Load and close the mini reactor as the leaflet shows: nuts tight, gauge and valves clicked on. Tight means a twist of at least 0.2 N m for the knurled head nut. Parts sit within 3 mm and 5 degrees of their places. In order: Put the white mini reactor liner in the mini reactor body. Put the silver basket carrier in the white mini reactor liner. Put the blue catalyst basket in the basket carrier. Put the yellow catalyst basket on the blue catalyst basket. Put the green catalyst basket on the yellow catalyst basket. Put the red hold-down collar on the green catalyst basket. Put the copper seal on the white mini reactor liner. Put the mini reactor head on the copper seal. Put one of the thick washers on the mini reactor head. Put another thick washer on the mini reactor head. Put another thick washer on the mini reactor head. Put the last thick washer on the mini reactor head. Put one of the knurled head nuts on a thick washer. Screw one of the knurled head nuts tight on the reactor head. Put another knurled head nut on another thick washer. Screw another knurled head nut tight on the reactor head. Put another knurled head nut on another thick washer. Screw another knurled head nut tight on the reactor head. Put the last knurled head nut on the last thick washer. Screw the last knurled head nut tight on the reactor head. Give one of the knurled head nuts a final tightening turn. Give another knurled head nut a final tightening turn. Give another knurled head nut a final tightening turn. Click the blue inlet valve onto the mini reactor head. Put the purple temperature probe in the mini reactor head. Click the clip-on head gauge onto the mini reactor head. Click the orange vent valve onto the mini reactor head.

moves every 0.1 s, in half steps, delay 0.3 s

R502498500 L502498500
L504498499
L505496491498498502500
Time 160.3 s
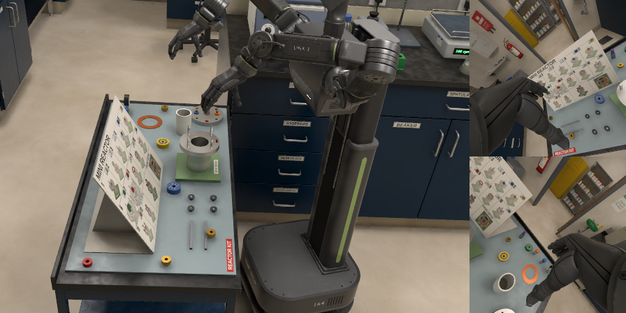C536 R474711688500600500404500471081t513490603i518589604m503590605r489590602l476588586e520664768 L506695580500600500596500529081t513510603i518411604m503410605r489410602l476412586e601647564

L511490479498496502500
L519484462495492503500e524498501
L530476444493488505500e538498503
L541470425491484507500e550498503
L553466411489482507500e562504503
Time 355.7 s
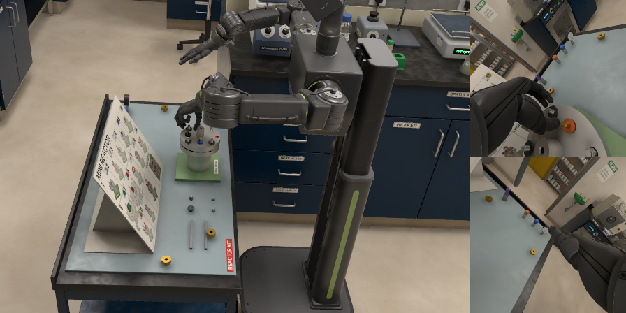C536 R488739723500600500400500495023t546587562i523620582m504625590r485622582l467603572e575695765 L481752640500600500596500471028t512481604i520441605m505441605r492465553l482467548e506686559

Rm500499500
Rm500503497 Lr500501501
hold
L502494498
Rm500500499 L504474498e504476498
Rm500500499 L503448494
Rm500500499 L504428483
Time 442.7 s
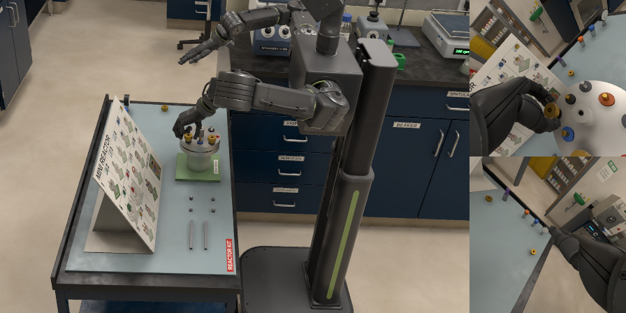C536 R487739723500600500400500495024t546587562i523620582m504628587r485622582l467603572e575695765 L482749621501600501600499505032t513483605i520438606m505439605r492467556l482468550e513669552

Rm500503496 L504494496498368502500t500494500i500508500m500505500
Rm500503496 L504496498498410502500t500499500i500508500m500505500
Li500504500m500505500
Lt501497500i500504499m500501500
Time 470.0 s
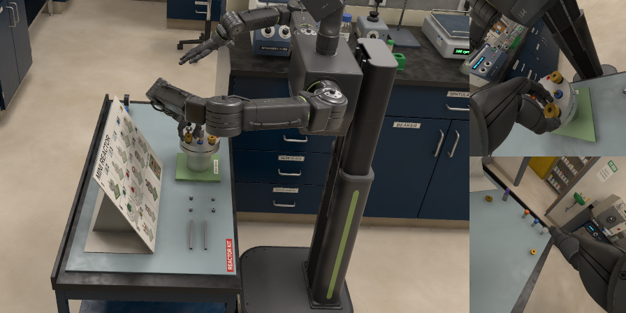C536 R487739723500600500400500495023t546587562i523620582m504625590r485622582l467603572e575695765 L482749621500600500422500437029t514482604i520440605m505440605r492466550l482466545e508688554

L502496500502354502500l500500501
L502496502504364502500l501501503e536360512
L502498502506394501500
L504496500506428501500t500501500
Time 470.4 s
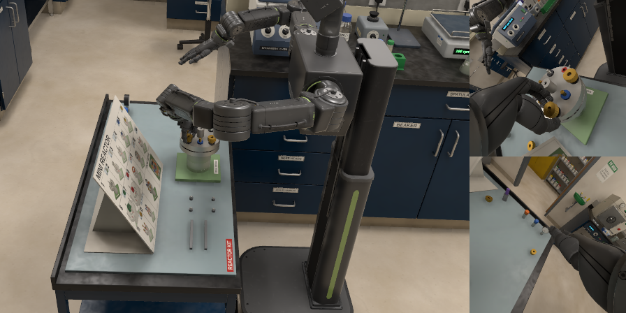C536 R488739723500600500400500495023t546587562i523620582m504626589r485622582l467603572e575695765 L482750621500600498471498404030t513482604i520439605m505439605r492466554l482467547e514684543

L504496498504452500500e512400573
L505496493502462498500e508436555
L506498495500468498500e504474520
L504498498500468500500
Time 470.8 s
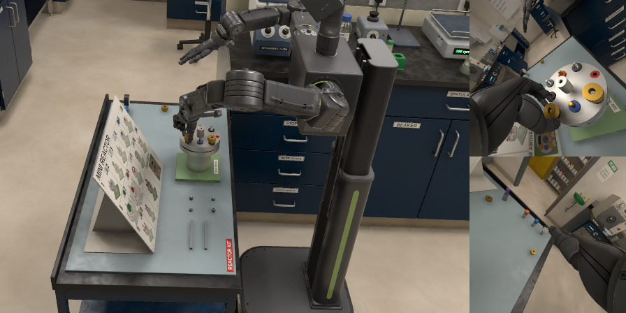C536 R487740723500600500400500495023t546587562i523620582m504626589r485622582l467603572e575696765 L482750621500600499534499406031t513482604i520439605m505439605r492466555l482468550e519663547

L502498500500468500500
Rm500499500 L498498498502466502500
Rm500503496 L498498498502466502500e495556456
L500498498500448502500
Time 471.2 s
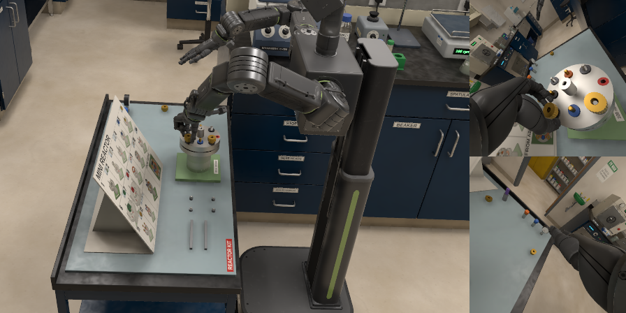C536 R488739723500600500400500495024t546587562i523620582m504626589r485622582l467603572e575695765 L482750621501600499552499414031t513483604i520439605m505439605r492466555l482468550e520656552

L500498498500414502500
Rm500503496 L500498498500380502500e468552518
L498496498500360502500
Rm500499500 L500496500500352504500e451496602
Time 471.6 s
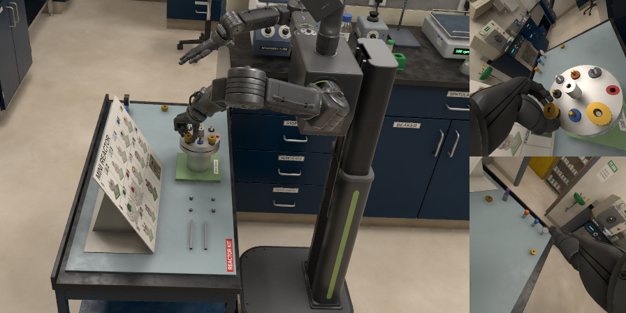C536 R487739723500600500400500495023t546587562i523620582m504626590r485622582l467603572e575695765 L482750621501600500568499426031t513483604i520439605m505439605r492466555l482468550e519664545

Rm500503497 L502498500500350502500e459454643
L504498500498348502500e477422676
L504498496496348502500e494418686
Rm500500499 L504496496496348502500t500496500i500505500m500505500e507438672
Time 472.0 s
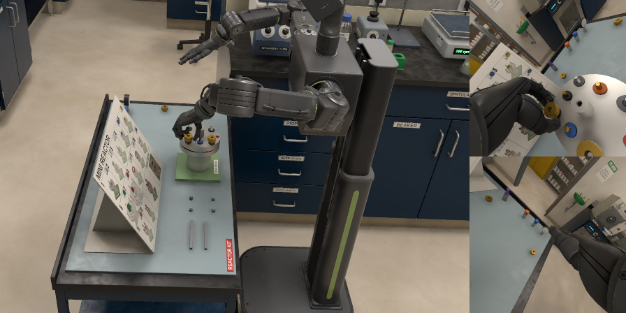C536 R488739723500600500400500495023t546587562i523620582m504625590r485622582l467603572e575695765 L482750620502600500599498487031t513483604i520439605m505439605r492466555l482468550e513671550

Rm500500499 L504496496496348502500e505472638
Rm500500499 L504496498498372502500t500496500i500505500m500505500e503494600
Rm500503496 L504496500498416502500t500501500i500505500m500505500
Rm500503496 Li500505500m500505500
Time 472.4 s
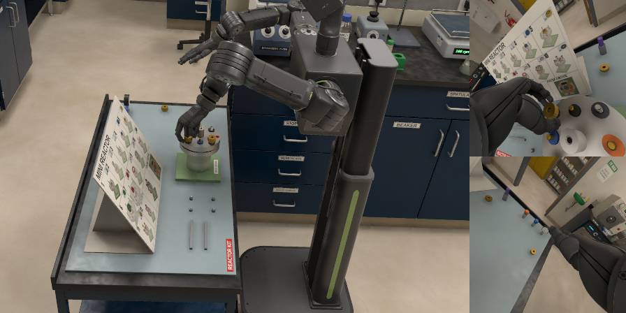C536 R488739723500600500400500495024t546587562i523620582m504628587r485622582l467603572e575695765 L482750620501600501577499564029t513482604i520440605m505440605r492466555l482468550e511660576

L504498500500486500500i500505500m500501500
Lt500496500i499502500m500502499
Lt501489498i499504498m500505497r499500498l500499499
Lt502483496i498507497m500509496l500500498
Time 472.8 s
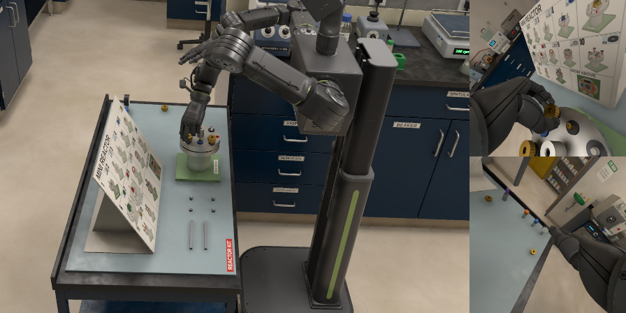C536 R487739723500600500400500495024t546587562i523620582m504626589r485622582l467603572e575695765 L482749620499600500531500595023t512481604i520446605m505445606r492466555l482468550e511659589

Lt501484495i498509496r500500497
L504500498500508500500t501484496i498510497m499511496l501500498
L504500498500542500500r500500498l501499498
L504498498500584500500r500500498
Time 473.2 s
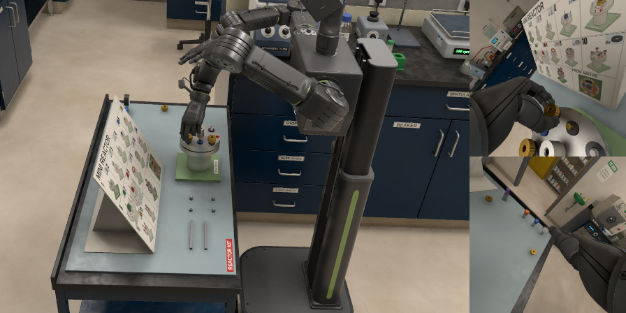C536 R487739723500600500400500495024t546587562i523620582m504626589r485622582l467603572e575695765 L482749620500600500529500596020t513478604i520447605m506446605r491466554l482467549e511659589

Rm500499500 L504498498500618500500m500510496r500500498l500500498e510480441
Rm500503496 L504500500500634498500e506494409
L504500500500640498500t499483495m500509497r500500498l500500498e500518375
L504500500500640500500e504532357
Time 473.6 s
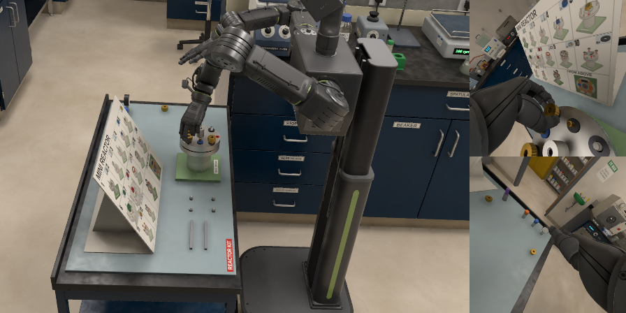C536 R487739723500600500400500495024t546587562i523620582m504626589r485622582l467603572e575695765 L482750620500600500546500589019t514478604i520447605m505447605r492466551l483467546e512657587

Rm500503496 L506500501502642500500e511552344
L506500499502642502500r500499499l500499499e521566341
Rm500499500 L506500499502642502500e532566350
Rm500503497 L506500497500640502500e535560377
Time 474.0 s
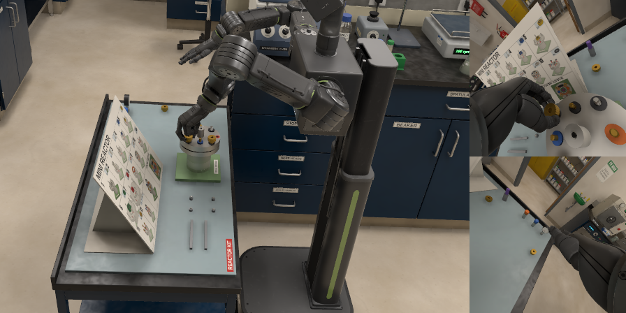C536 R487739723500600500400500495024t546587562i523620582m504626589r485622582l467603572e575695765 L482750621501600500594499534019t514478604i520447605m505447605r492466549l482467544e513658570

L506500497500628502500e533544412
L506500497502614502500t499485495m500510495r499499499l500499499
Rm500500499 L506500497504602500500e513482491
Rm500500499 L502500496504592502500e505506489
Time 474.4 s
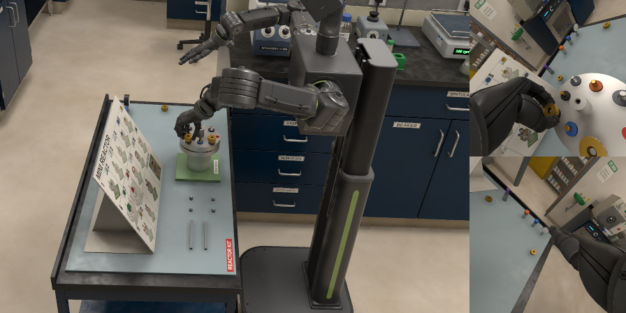C536 R487739723500600500400500495023t546587562i523620582m504625590r485622582l467603572e575695765 L482750621501600499591498459018t513478604i520447605m505446606r492466548l482466543e516667548

Rm500500499 L500500498504584502500e499560468
Rm500503496 L500500498504580502500
Rm500503496 L502498496502590500500
L502500496502610500500
